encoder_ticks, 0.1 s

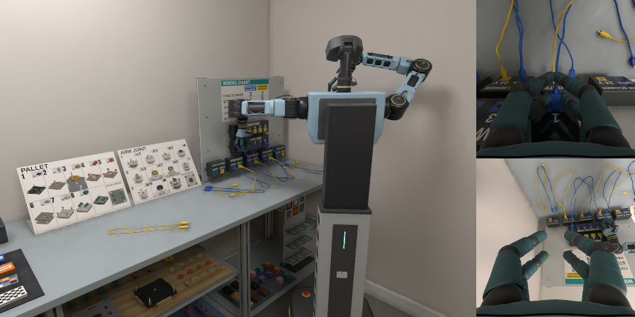R joints 134 40 -88 115 110 -74 -48, 402 -20 530, 45 38 -81, -64 77 0, 25, tips 19 -20 131, 19 20 131, -19 20 131, -19 -20 131. L joints 86 81 -98 86 90 -78 -36, 438 504 184, 0 0 -100, -76 65 0, 0, tips 19 2 131, 19 -7 132, -19 -12 131, -19 13 130. Torso joints 836. Base. Camera -1465 305 626, 96 12 -25, 12 -99 -2
3569,2499,1043,3362,3303,1210,1502,25,19,-20,131,19,20,131,-19,20,131,-19,-20,131,3024,2974,938,3031,3071,1159,1643,0,19,2,131,19,-7,132,-19,-12,131,-19,13,130,836,0,0,2048

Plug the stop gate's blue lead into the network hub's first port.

3567,2495,1042,3358,3302,1211,1501,25,19,-20,131,19,21,131,-19,20,131,-19,-20,131,3023,2963,939,3008,3070,1162,1632,0,19,-26,112,19,34,99,-19,25,104,-19,-25,104,836,0,0,2048
